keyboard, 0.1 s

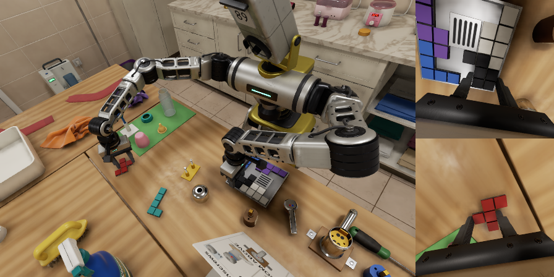R -434 695 533, 0 100 0, -91 0 -41, 50. L 17 690 417, 0 100 0, -65 0 -76, 50. Base. Camera 714, -9 74 67, 99 13 0

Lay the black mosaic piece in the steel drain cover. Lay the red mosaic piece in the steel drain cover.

R> x8 L> z15
